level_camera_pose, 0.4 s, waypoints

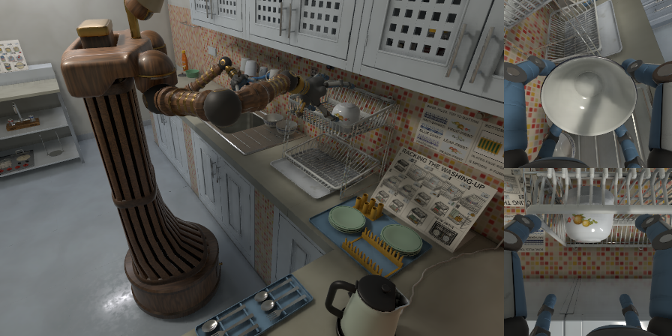R 350 478 1315, 77 42 49, -13 -64 76, 189, tips 0 -104 178, 105 0 179, 0 104 179, -104 0 179. L 0 667 1838, 60 64 -48, -51 -15 -85, 141, tips 0 82 179, 79 0 179, 0 -79 179, -81 0 179. Base. Camera 980, 0 54 84, 100 0 0
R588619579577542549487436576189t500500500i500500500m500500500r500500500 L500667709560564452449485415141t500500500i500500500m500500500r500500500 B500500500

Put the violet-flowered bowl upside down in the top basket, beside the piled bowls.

R571616569576544548489436576189i499500500 L505650694571525434434488425126t500485500i477500498m500526498r526500498
